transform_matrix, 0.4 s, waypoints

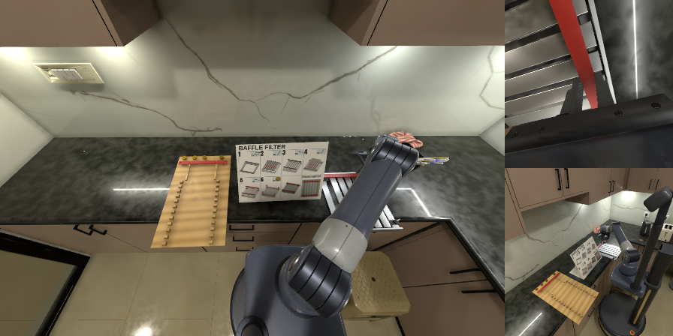R 552 -424 60, 0 0 -100, 100 3 0, 21. Base. Head 0 52. Camera 17 152 787, 62 0 -78, 0 -100 0
matrix: -0.032 0.999 -0.001 0.552 0.999 0.032 -0.003 -0.424 -0.002 -0.001 -1.000 0.060; gripper: 0.021
base: 0.000 0.000 0.000
head: 0.000 0.899

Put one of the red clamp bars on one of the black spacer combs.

matrix: -0.032 0.999 -0.001 0.552 0.999 0.032 -0.001 -0.425 -0.001 -0.001 -1.000 0.050; gripper: 0.000
head: -0.001 0.898
